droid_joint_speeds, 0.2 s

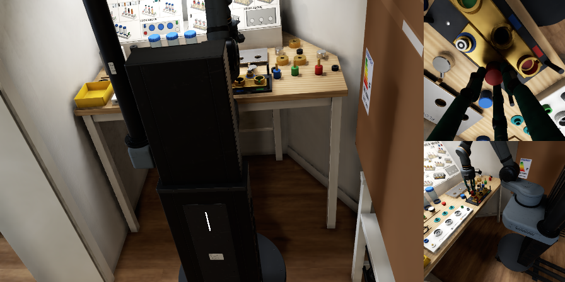R joints 22 -25 22 122 -11 42 -96, 512 -39 878, 0 0 -100, -100 2 0, 34. Torso joints 712. Base. Camera -930 -234 1632, 78 18 -60, 11 -98 -15

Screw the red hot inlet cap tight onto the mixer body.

[-0.27, 0.40, -0.04, 0.07, 0.01, -0.04, 2.08, 0.76, 0.000, 0.000, 0.000, 0.00]
